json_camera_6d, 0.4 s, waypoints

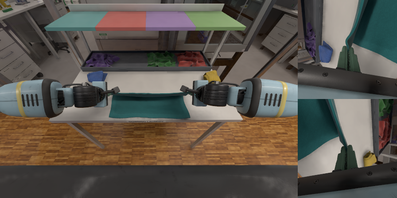R 225 -36 568, 0 -11 99, 0 -99 -11, 2. L -216 -33 573, 1 -11 99, 0 99 11, 3. Base. Head 0 52. Camera 1335, 0 -62 -78
{"right": {"position": [0.225, -0.036, 0.568], "rotation": [-1.000, -0.003, 0.002, 0.003, -0.994, -0.107], "gripper": 0.002}, "left": {"position": [-0.216, -0.033, 0.573], "rotation": [1.000, 0.005, -0.006, -0.004, 0.994, 0.112], "gripper": 0.003}, "base": [0.000, 0.000, 0.000], "head": [-0.001, 0.899]}

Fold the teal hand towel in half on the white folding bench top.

{"right": {"position": [0.226, -0.035, 0.569], "rotation": [-1.000, -0.002, 0.002, 0.002, -0.994, -0.113], "gripper": 0.001}, "left": {"position": [-0.217, -0.032, 0.573], "rotation": [1.000, 0.005, -0.006, -0.004, 0.993, 0.118], "gripper": 0.000}, "base": [0.000, 0.000, 0.000], "head": [-0.001, 0.898]}
